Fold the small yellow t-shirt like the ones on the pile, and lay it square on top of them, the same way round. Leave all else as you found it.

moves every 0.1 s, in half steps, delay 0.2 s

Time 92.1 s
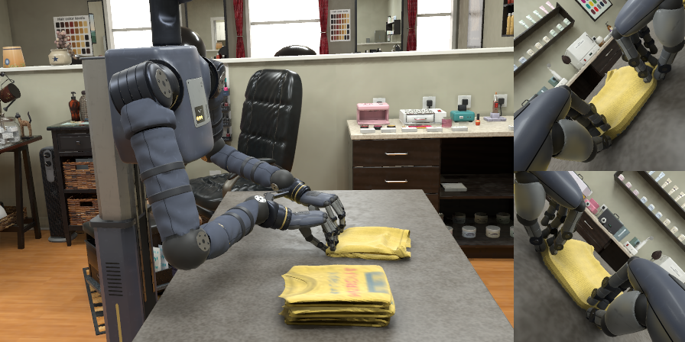C513 R542631588552586500584449519001t516536625i523551626m504553627r487547622l472549609e460598510 L550631617544585472440551561001t516461625i524445627m504445627r488453622l472451609e460584700

R502492497501500503500 L501492498501500503500
R502488497 L501488498502500504500
R503482499501500503500 L500482500
R502480501501500503500 L502478501501500503500
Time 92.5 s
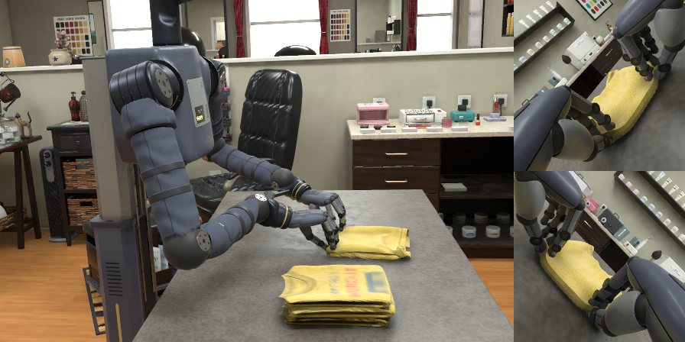C513 R542630588551586500584449519000t516537624i520551626m505553627r487547621l472549609e461598510 L551630617544586473439551561000t519461625i529448626m504446627r488453622l472451609e461584700

R502478501501500503500 L502478501501500503500t499474489i491512495m501509496
R501476498501500503500e513494494 L503478499502500504500t498482493i492508497m501507497
R502474497501500506500 L503476499502500504500t499483494
R504474498 L503474499501500506500i497511496m500507497
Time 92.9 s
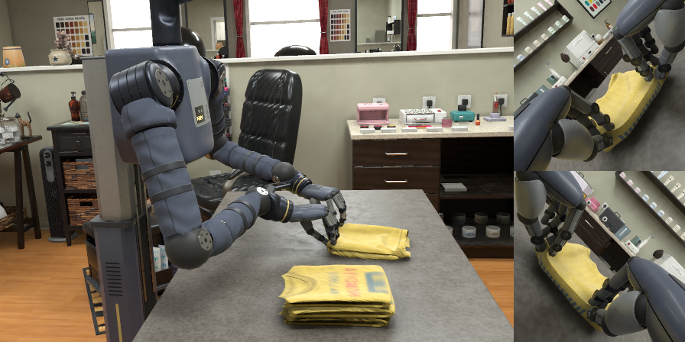C513 R542626588549587500585451519000t516537624i520551626m505553627r487547621l472549609e462597509 L551626617541587473438548562000t518461625i527447626m504447626r488453622l472451609e463582702

R504476498502500504500 L503476499
R501476498501500503500 L503480499501502503500
L501488498i499512496
R500494500 L500494500
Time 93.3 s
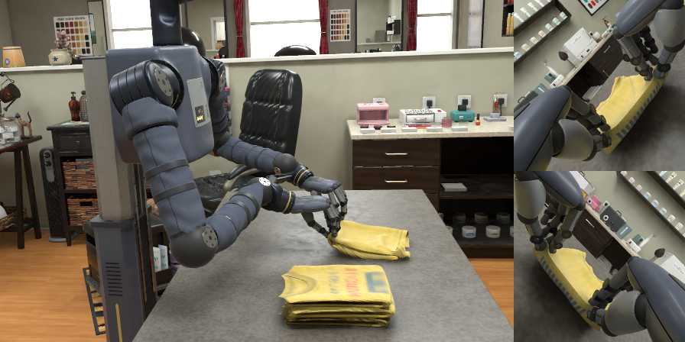C513 R543620587547588501587454518000t516537624i520551626m505553627r487547621l472549609e464596508 L551621617539589474436546562000t516460625i521445627m504447627r488453622l472451609e466580704

hold
hold
hold
R503492499501500503500 L503492499501500503500
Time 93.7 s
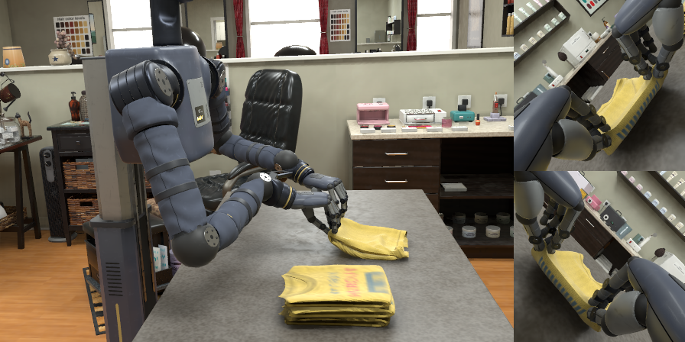C513 R543618587546589501587454518000t516537624i520551626m505553627r487547621l472549609e465596508 L551619616538589474436545563000t516461625i522445627m504447627r488453622l472451609e467579705

R504482498501500506500 L504480498502500504500
R507474497503500507500 L507472497501500506500
R507472500503500507500 L507472497503500507500
R507472500501500506500 L507470497503500507500
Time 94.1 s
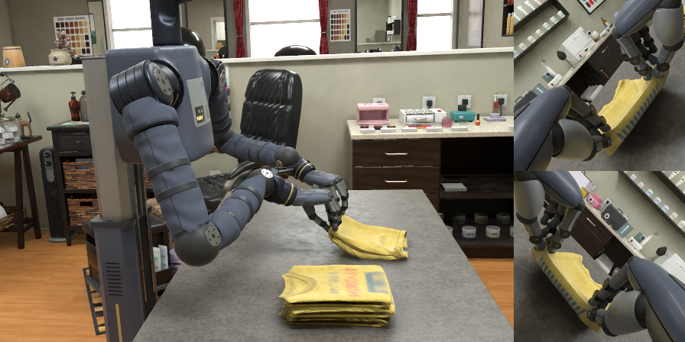C513 R544617587545590502588456518000t516537624i520551626m505553627r487547621l472549609e466596508 L552617616537590475436544563000t516461625i522445627m504447627r488453622l472451609e469578706

R507470497500500507500 L507468497503500507500
R507466497502500508500e525490498 L509468497502500508500
R508464496502500508500e527488499 L509464497502500508500
R508464496502500508500e526488500 L509464497502500508500
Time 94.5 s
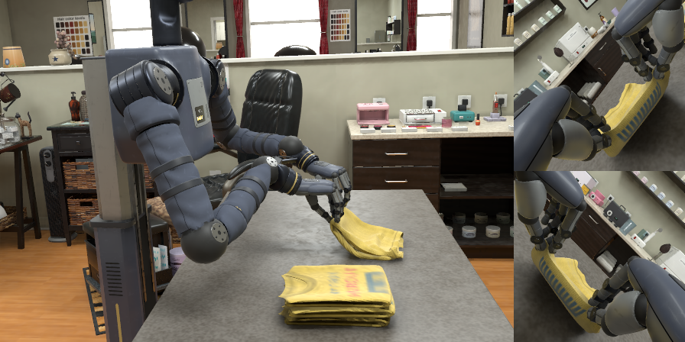C513 R545610587539592503590461517000t516537624i520551626m505553627r487547621l472549609e470595509 L553610616532592476433539564000t516461625i522446627m504447627r488453622l472451609e475575708

R508462496502500508500 L509462497502500508500
R508464496503500509500 L508462498502500508500
R512462496503500509500 L508462498503500509500
R512462496503500509500 L508460496503500509500
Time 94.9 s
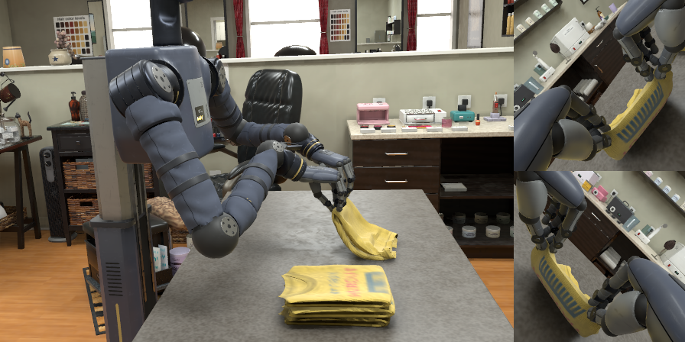C513 R546602586534594505592466517000t516537624i520551626m505553627r487547621l472549609e475592509 L555602615526594478431534564000t516461625i522446627m504447627r488453622l472451609e482572708

R512460493502500508500 L509460494503500509500
R510460492503498509500 L510460492503498509500
R509458489503498509500 L508458491503498509500
R509460487502500511500 L507460490503498509500
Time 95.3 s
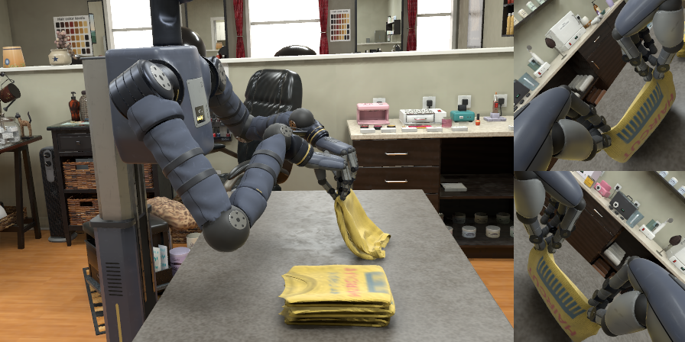C513 R548595585528596506594471516000t516537624i520551626m505553627r487547621l472549609e481590511 L557595614520596480429529564000t516461625i522446627m504447627r488453622l472451609e489570708

R509462487501500510500 L505462489502500511500
R506464487502498508500 L505464489501500510500
R500464488503498509500e525480495 L502464489502498508500
R496464488502498508500 L498466489503498507500
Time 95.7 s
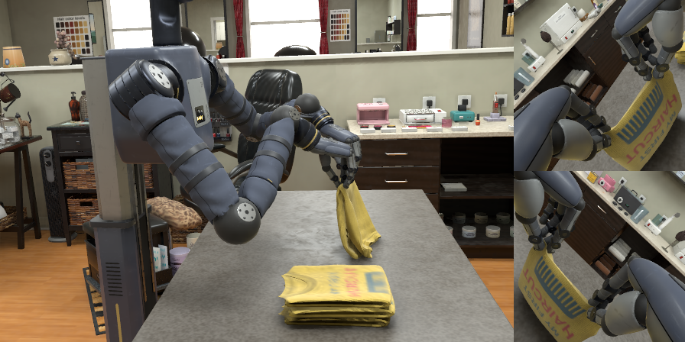C513 R550586583520598509596479517000t516537624i520551626m505553627r487547621l472549609e486586511 L558586612512598482426521564000t516461625i522446627m504447627r488453622l472451609e497569704

R496466488502498508500 L494466487503498507500
R493468488503498507500 L493468488503498507500
R493472486501498506500 L492470487503498507500
R493474486501498506500 L490474486501498506500
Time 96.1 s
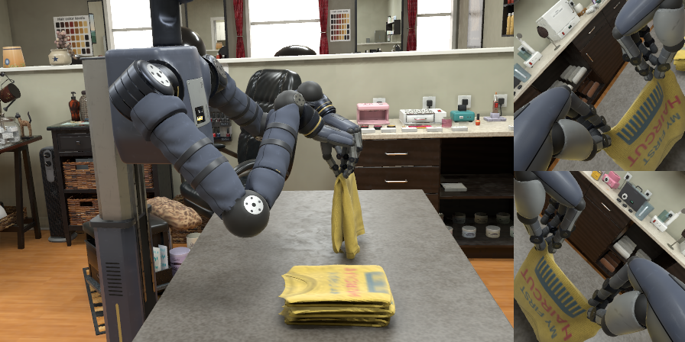C513 R550579580514598511597484518000t516537624i520551626m505553627r487547621l472549609e491582511 L557579610507598484424516563000t516461625i522446627m504447627r488453622l472451609e504568701

R493476486501498506500 L487476487501498506500
R490478486501498506500 L487478487501498506500
R490482489499498504500 L488482490
R494488494 L493488493501498503500
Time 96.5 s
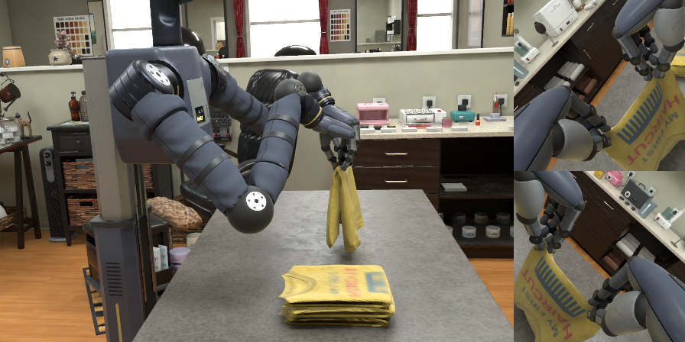C513 R548573577510599512597488519000t516537624i520551626m505553627r487547621l472549609e493580510 L555573607503599485423512562000t516461625i522446627m504447627r488453622l472451609e510567697

hold
hold
hold
hold
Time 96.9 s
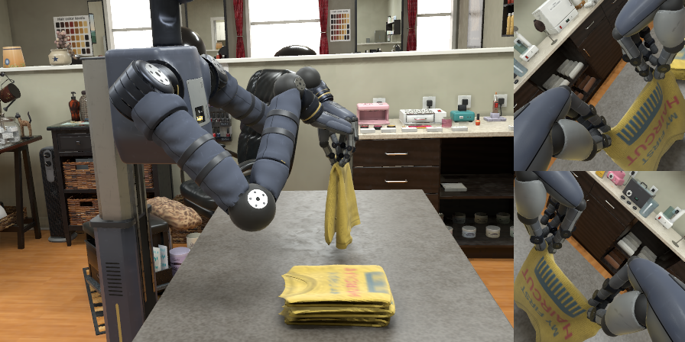C513 R547571576509599512597489520000t516537624i520551626m505552627r487547621l472549609e494579509 L554571606502599485422511561000t516461625i522446627m504447627r488453622l472451609e513567694

R498500499
hold
hold
hold
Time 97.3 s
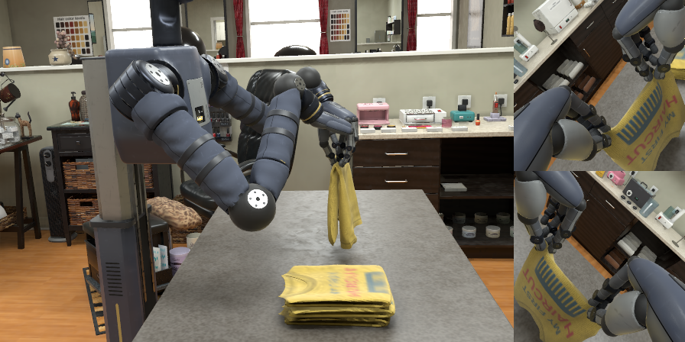C513 R547571576509599512597489520000t516537624i520551626m505552627r487547621l472549609e494579509 L554571606502599485422511561000t516461625i522446627m504447627r488453622l472451609e513567694

hold
hold
hold
hold
